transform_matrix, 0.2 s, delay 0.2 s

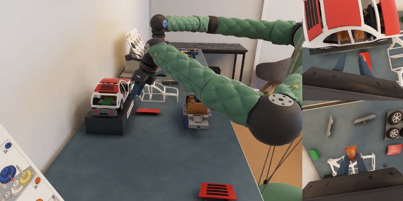R 807 23 1005, 0 0 -100, -95 -32 0, 22. L 786 403 966, 42 -6 -91, -14 -99 0, 36. Camera 419 1312 1336, 29 -88 -38, -95 -32 1
right matrix: 0.316 -0.949 0.001 0.807 -0.949 -0.316 -0.002 0.023 0.003 0.000 -1.000 1.005; gripper: 0.022
left matrix: 0.897 -0.136 0.421 0.786 -0.124 -0.991 -0.056 0.403 0.425 -0.002 -0.905 0.966; gripper: 0.036

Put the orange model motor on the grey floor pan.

right matrix: 0.297 -0.955 0.001 0.748 -0.955 -0.297 -0.005 0.079 0.005 0.001 -1.000 1.009; gripper: 0.000
left matrix: 0.897 -0.136 0.421 0.786 -0.124 -0.991 -0.056 0.402 0.425 -0.002 -0.905 0.967
